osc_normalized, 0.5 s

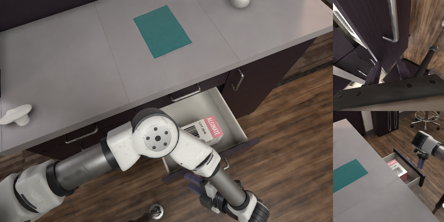R 182 -409 750, 65 50 -57, -67 1 -75, 40. Camera 149 -363 1469, 40 -9 -91, -37 -93 -7

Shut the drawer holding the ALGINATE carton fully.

[0.221, -0.012, 0.090, -0.035, -0.084, -0.051, 0.68]
